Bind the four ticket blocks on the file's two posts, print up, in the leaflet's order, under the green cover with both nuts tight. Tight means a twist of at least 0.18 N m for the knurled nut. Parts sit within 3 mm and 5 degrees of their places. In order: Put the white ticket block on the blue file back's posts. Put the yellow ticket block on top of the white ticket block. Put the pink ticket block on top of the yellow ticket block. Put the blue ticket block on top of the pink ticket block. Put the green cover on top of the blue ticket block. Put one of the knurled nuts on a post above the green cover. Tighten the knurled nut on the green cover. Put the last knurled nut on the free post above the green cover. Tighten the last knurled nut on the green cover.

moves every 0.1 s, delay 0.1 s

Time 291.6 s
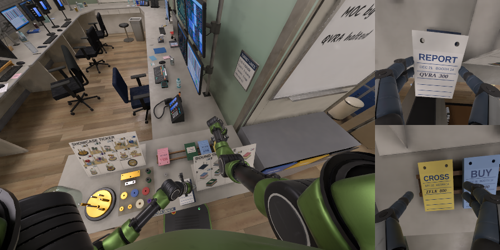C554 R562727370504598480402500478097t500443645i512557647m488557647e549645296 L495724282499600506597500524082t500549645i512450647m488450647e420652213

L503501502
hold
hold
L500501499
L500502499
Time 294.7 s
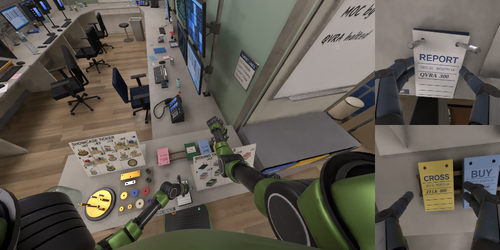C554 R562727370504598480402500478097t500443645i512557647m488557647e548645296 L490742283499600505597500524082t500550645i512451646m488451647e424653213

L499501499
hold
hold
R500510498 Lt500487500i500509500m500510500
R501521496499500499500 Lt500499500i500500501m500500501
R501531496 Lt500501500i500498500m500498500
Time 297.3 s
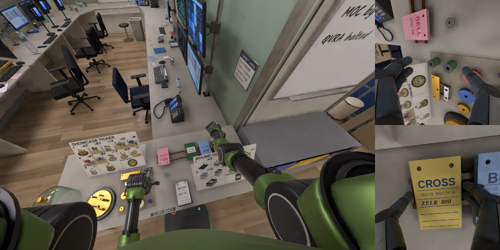C554 R563741369505597478402500478097t500443645i512557647m488557647e548637306 L435719299494582556506557418098t500559646i512443647m488443647e447649197

hold
hold
Rt500504500i500496500m500496500
Rt500505500i500495500m500495500
Rt500505500i500495500m500495500
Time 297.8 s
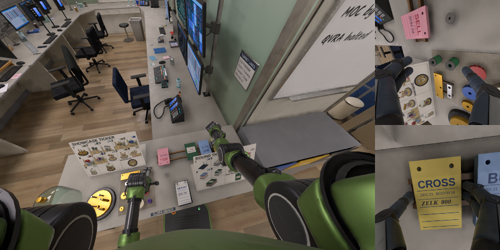C554 R563741369505597478402500478096t500443645i512556647m488556647e548637306 L434719299492582557503557418098t500559646i512443647m488443647e447649197

Rt500505500i500495500m500495500
Rt500505500i500495500m500495500
Rt500501500i500495500m500495500
Rt500505500
Rt500514500i500490501m500490501
Rt500524498i500484500m500484500
Rt500525498i500482500m500482500
R500497499t500525497i500480499m500480499
R499490499
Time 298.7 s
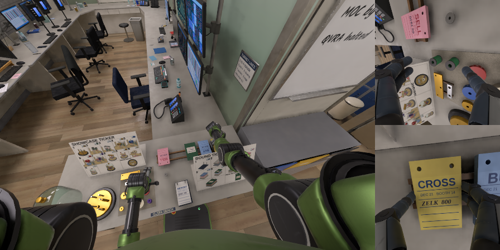C554 R563741369505597478402500478082t500451645i512550647m488550647e548637306 L434719299492582557503557418098t500559646i512443647m488443647e447649197

R496482499501502501500
R485475500502509502500
R472471503504517504500
R456470504506525505500
R445472504508531507500
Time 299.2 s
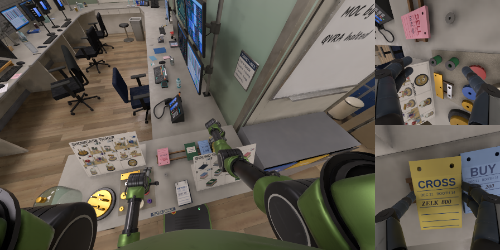C554 R559734369502598480401499486082t500451645i512550647m488550647e547642301 L434719299492582557503557418098t500559646i512443647m488443647e447649197

R438476501510534508500
R435479497511534509500
R434482492512533510500
R433485488512532511500
R433487485511532511500
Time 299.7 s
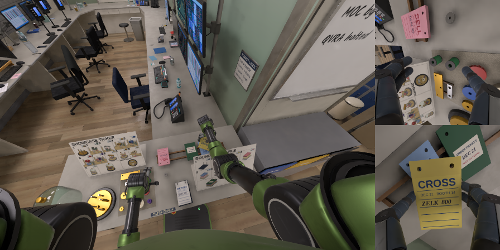C554 R531724370484599499407485533082t500451645i512550647m488550647e543645295 L434719299492582556503557418098t500559646i512443647m488443647e447649197

R433488482510532512500
R434489480508532512500
R434490477506532513500
R436490473504532513500
R437490469502533513500
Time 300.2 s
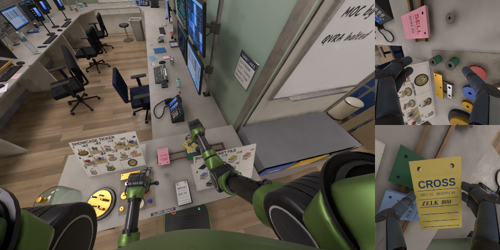C554 R504719363474594522434466567082t500451645i512550647m488550647e539650284 L434719299492582557503557418098t500559646i512443647m488443647e447649197

R441490463500534513500
R445491457498535513500
R452492449496536513500
R460494443494536512500
R469495437492537512500
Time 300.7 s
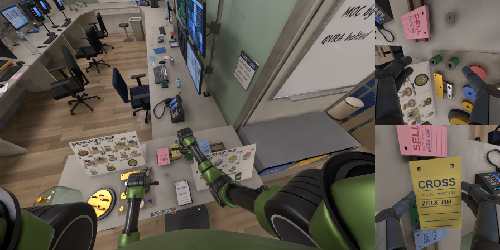C554 R481716347472589535480459589082t500451645i512550647m488550647e539654271 L434719299492582557503557418098t500559646i512443647m488443647e447650197

R478497433491537512500
R488499430490537511500
R497501429490537511500
R506502429490537510500
R513504430490537510500
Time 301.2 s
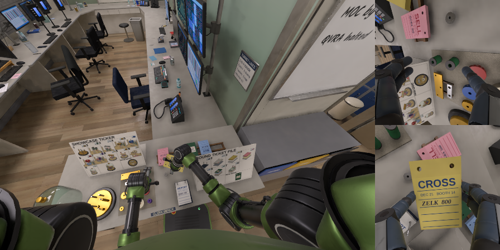C554 R474715323478590537528469591082t500451645i512550647m488550647e548658253 L434719300492582557503557418098t500559646i512443647m488443647e447650198

R520506432489537509500
R525508435489537509500
R531510439488538508500
R536512443488538507500
R541514449488537505500
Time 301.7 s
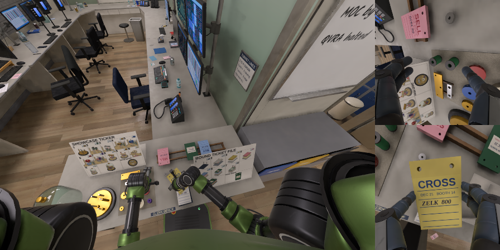C554 R484718293487594532578489562082t500451645i512550647m488550647e569656234 L434719300492582557503557418098t500559646i512443647m488443647e447650198

R543515457489534504500
R538514469491528503500
R530511481493521502500
R518507490
hold
